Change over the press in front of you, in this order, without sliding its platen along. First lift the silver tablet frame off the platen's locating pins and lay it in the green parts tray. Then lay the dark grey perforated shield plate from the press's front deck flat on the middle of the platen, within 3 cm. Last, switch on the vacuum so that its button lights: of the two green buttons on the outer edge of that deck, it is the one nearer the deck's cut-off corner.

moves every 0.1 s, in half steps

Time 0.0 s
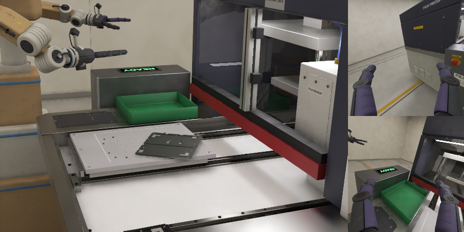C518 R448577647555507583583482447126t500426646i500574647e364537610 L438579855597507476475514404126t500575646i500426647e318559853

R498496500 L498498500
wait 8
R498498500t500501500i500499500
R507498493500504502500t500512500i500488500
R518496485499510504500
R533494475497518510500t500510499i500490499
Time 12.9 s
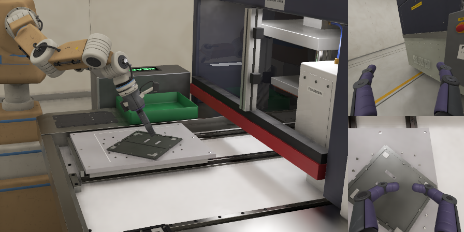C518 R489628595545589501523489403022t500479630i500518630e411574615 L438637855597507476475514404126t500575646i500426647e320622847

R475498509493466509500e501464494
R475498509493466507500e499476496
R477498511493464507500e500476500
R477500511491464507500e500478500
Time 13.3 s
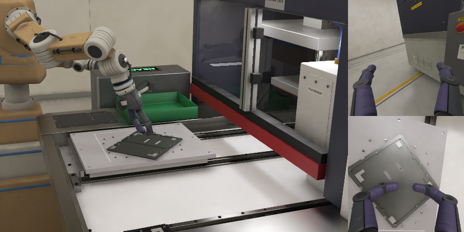C518 R485628597538592506549486414026t500478630i500521630e411567614 L438637855597507476475514404126t500575646i500426647e320622847

R477500511491466507500e502480500
R475502511491466507500e502486500
R477502511491466507500e502488502
R475504511493464505500e500488498
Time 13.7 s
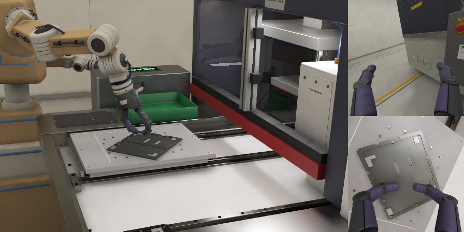C518 R480629599531595509570483431026t500478630i500521630e411563613 L438637855597507476475514404126t500575646i500426647e320622847

R465508513498468500500e474486483
R454514518506468497500e450476472
R447516523511468494500e441466470
R447516523513470492500e444470475
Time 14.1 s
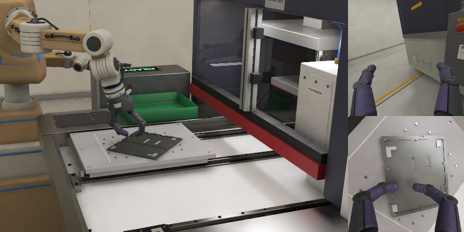C518 R472632603530594518585483449026t500478630i500521630e401558608 L438637855597507476475514404126t500575646i500426647e320622847

R456512520511476492500
R470508514507484495500
R485504506504492499500
R494498503
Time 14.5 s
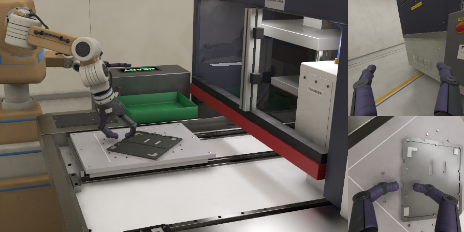C518 R466635606530592527590483460026t500478630i500521630e395555606 L438637855597507476475514404126t500575646i500426647e320622847

hold
hold
R501498506500500498500
R504502514
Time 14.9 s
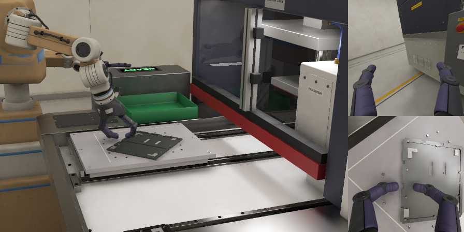C518 R466635607530591527590482460026t500478630i500521630e395555606 L438637855597507476475514404126t500575646i500426647e320622847

R508504515
R512504515
R515502504500498498500
R515498494500496498500
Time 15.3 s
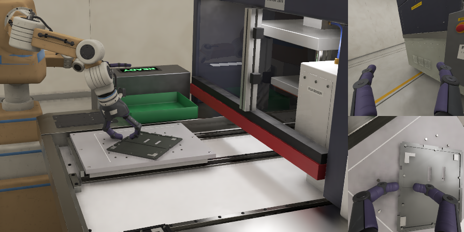C518 R469637609530591528590482461026t500478630i500521630e397556607 L438637855597507476475514404126t500575646i500426647e320622847

R517496488500494500500
R513498490500492500500
R505500495500494500500
R503498496500496500500
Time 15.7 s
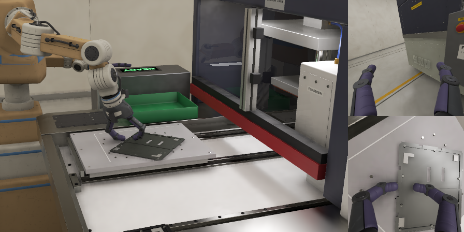C518 R472637606529591530592482465028t500476631i500521630e404561609 L438637855597507476475514404126t500575646i500426647e320622847

R503498494t500502499
R503498496498498500500t500503499
R502494498t500504499
R504488499499498496500
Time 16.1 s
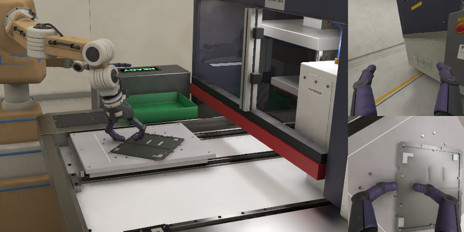C518 R472637605528591530593483466029t500475631i500521630e407563611 L438637855597507476475514404126t500575646i500426647e320622847

R503480496496500488500t500506498
R502470498491500481500
R498456502490500473500t500510496
R501444504492500467500t500510495
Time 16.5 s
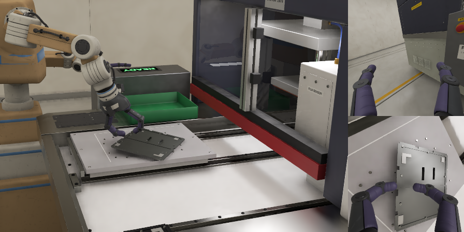C518 R472630605541588524589467468029t500475631i500521630e395554606 L438637855597507476475514404126t500575646i500426647e320622847

R508434503494500471500
R518428498495500478500t500509496
R527430492496500482500
R535432489495500480500t500504500
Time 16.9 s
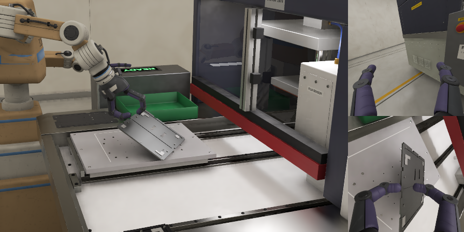C518 R477615604554582520583453470021t500483626i500521630e386548605 L438637855597507476475513404126t500575646i500426647e321622847

R539436487493500479500
R540440485493500477500t500499503
R539450487492500473500t500497503
R537456487490500469500t500496503
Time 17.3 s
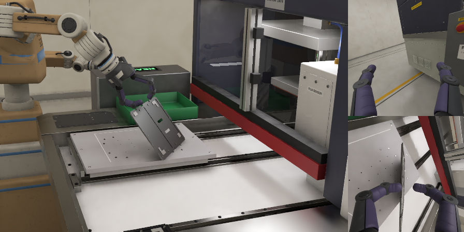C518 R486604601568572516573437473021t500483628i500521630e385548605 L438637855597507476475514404126t500575646i500426647e320622847

R529466490490500469500t500496503
R523476491490500469500t500496503
R517484494490500469500t500496503
R510488497490500469500t500495503
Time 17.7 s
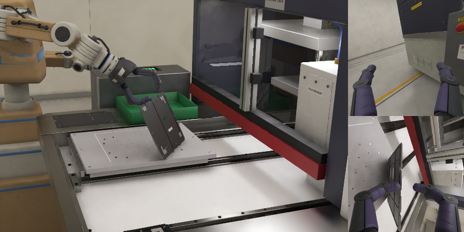C518 R491599598582557510557421480025t500479631i500521630e380549604 L438637855597507476475514404126t500575646i500426647e320622847

R504492499490500471500
R498494502493500477500t500499499
R496500501499500490500t500501498
R498508498503500506500t500507499i500495501
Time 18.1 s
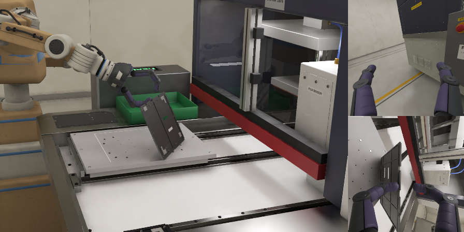C518 R492599598588547509548414482026t500478630i500521630e376552603 L438637855597507476475514404126t500575646i500426647e320622847

R498518500507500519500t500506499
R494524503510500527500t500504500i500495500
R488526504510500531500t500502500i500496500
R485524506510500533500t500502500i500494499
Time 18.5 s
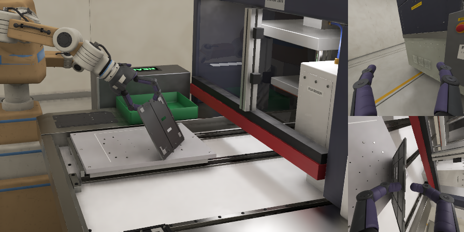C518 R490605598576563513564427477015t500484630i500515631e381550604 L438637855597507476475514404126t500575646i500426647e320622847

R485522506510500531500t500498500i500495500
R485516506510500527500t500497500i500495500
R485510506506500515500i500495500
R487506506i500495500
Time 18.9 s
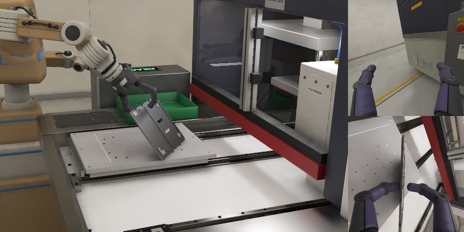C518 R487610600566573517575439473011t500481630i500509631e388550605 L438637855597507476475514404126t500575646i500426647e320622847

R490496503i500495500
R492486503t500504499i500497498
R492474503t500510496i500492494
R494464503t500514493i500485489
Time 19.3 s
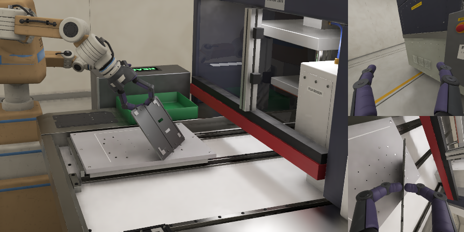C518 R486606600566573516575439473001t500486629i500504628e386549605 L438637855597507476475514404126t500575646i500426647e320622847

R494474503500500502500t500514492i500483487
Rt500512493i500483488
Rt500513493i500482488
hold
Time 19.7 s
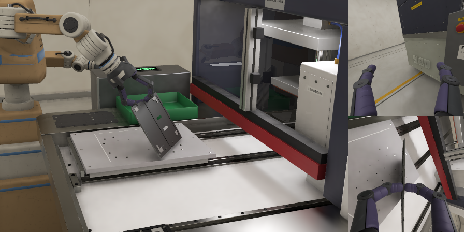C518 R486604600565574517575440473000t500487629i500504629e386548605 L438637855597507476475514404126t500575646i500426647e320622847

R498494502i500482487
R497484508500498498500
R498472518498492498500
R501458534498488498500
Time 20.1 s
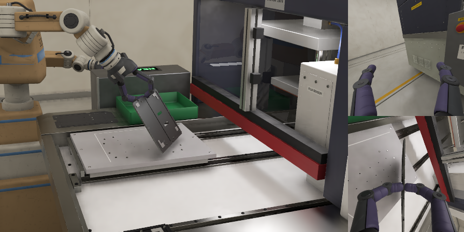C518 R486601603565574518576439476000t500487629i500504629e386548605 L438637855597507476475514404126t500575646i500426647e320622847

R501450552498484498500
R504452574497480496500
R506462588497478496500
R505474596497476496500
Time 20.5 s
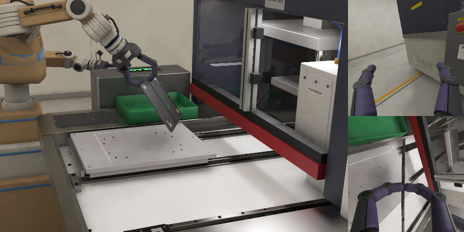C518 R488592620563573526577437489000t500487629i500504629e388546606 L438637855597507476475514404126t500575646i500426647e320622847

R505486600497476496500
R505492600497476496500
R506492602497476496500
R505492600497476496500
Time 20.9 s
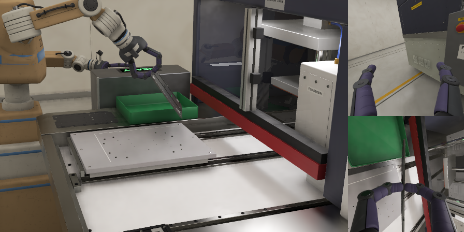C518 R489591642560572535576435504000t500487629i500504629e394550607 L438637855597507476475514404126t500575646i500426647e320622847

R505494598497476496500
R506496602497476496500
R505496600497476496500
R505498600498476498500e576550542
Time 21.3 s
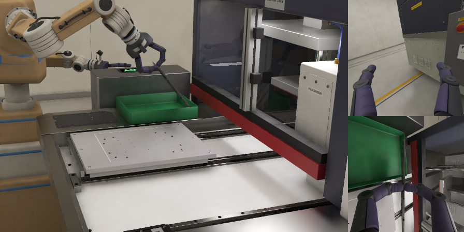C518 R491591664554571544572433519000t500487629i500504629e408560611 L438637855597507476475514404126t500575646i500426647e320622847

R505504598498478498500e564530542
R504508588500486498500e545514532
R502512574500494498500e534506526
R501510554e522496517
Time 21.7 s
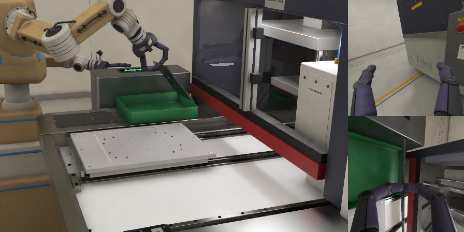C518 R493594682551572548570433526000t500487629i500504629e418564619 L438637855597507476475514404126t500575646i500426647e320622847

R501506534e513494510
R498502514
hold
hold
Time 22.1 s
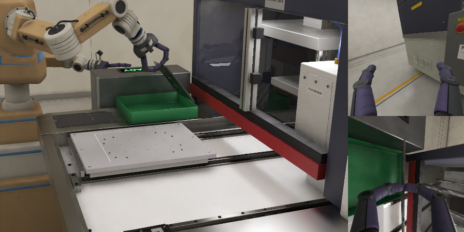C518 R493595685551571548570433526000t500487629i500504629e420563620 L438637855597507476475514404126t500575646i500426647e320622847

hold
hold
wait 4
R494494503504494501500
R491492505510490503500
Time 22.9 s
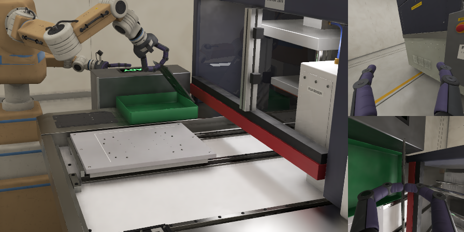C518 R493594685549571551570433526000t500487629i500504629e420563619 L438637855597507476475514404126t500575646i500426647e320622847

R493508505510490503500
R495528507506494503500
R499540506
R503542504
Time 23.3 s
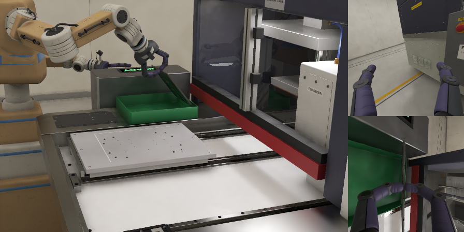C518 R492601687546569556570433526000t500487629i500504629e418565618 L438637855597507476475514404126t500575646i500426647e320622847

R502532502
R502518502
R500510500
R498504500t500510495i500485490
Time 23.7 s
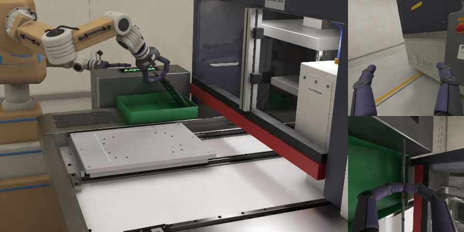C518 R493606687546569556570433526000t500487629i500504629e417567618 L438637855597507476475514404126t500575646i500426647e320622847

R494502501t500503498i500494497
R492506499t500499500i500501500
R490516497498500502500t500497500i500503500
R485526496499498506500t500500499i500501500
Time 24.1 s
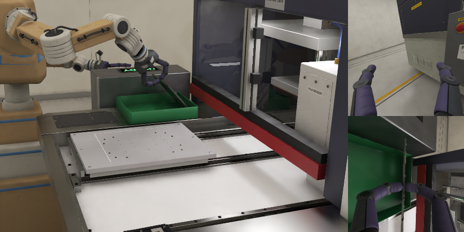C518 R492609686545570555571434526004t500485630i500506630e416567617 L438637855597507476475514404126t500575646i500426647e320622847

R483536494497498508500t500498500i500502500
R483542494497500508500t500494500i500508500
R483544494497500510500t500486501i500516500
R485544494495500511500t500494501i500509501
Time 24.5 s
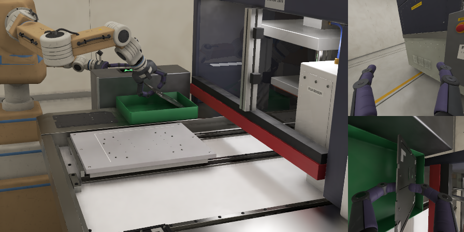C518 R488619685539575554575440528023t500476630i500515630e416568617 L438637855597507476475514404126t500575646i500426647e320622847

R490542497495500509500t500489500i500512501
R492538499497500508500t500494501i500506501
R492530499497500510500t500488500i500509500
R492524497496500513500t500490501i500509500
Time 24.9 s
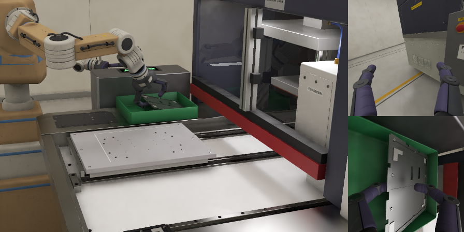C518 R487627684533579552580447529043t500465631i500524631e417571619 L438637855597507476475514404126t500575646i500426647e320622847

R494516499495500511500t500491501
R494512499495500509500t500494504i500507502
R494506499497500506500t500497505
R494502497497500506500t500498507i500506505
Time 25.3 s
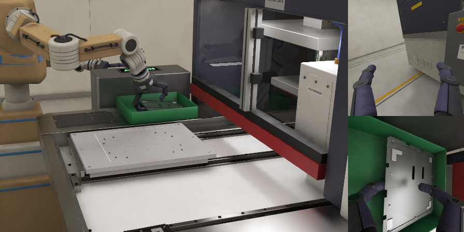C518 R486630684528582550583453531059t500457636i500532632e420572621 L438637855597507476475514404126t500575646i500426647e320622847

R493500495t500498507
R491496495499500504500t500498506i500506507
R491494495t500499504
R491494495498500502500t500500503i500505506
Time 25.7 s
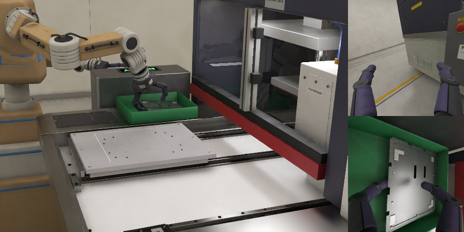C518 R485630683526583549584456531064t500458642i500539640e421572621 L438637855597507476475514404126t500575646i500426647e320622847

R491492493498500502500t500500503i500503504
R491490495498500502500i500504506
R494490497t500499501
R494490497t500494501i500505503
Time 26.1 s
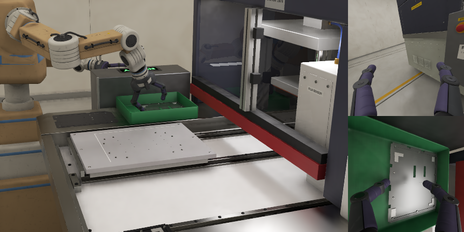C518 R484628682524584549585457532070t500457645i500544646e420571621 L438637855597507476475514404126t500575646i500426647e320622847

R496486499500500502500t500493501
R496484501t500496501
R498488500
R498494500
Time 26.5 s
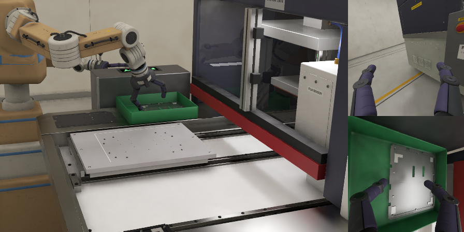C518 R483626681524584549585458531078t500452646i500547647e421570621 L438637855597507476475514404126t500575646i500426647e320622847

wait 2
L498496500
R498492500e502494502 L498492500e504494499
R498482500e503488504 L498482500e506486497
R498472500e503482504 L498472500e506476497
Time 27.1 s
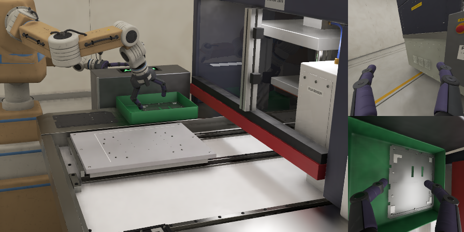C518 R483625681524584549585458531078t500452646i500547647e421569621 L438635855597507476475514404126t500575646i500426647e320621846

R496464501e503476506 L498464500e506468497
R496456501e503470506 L498458500e506462497
R498450500e503464506 L498450500e504460497
R498448500500500498500e503464506 L498448500e504460499
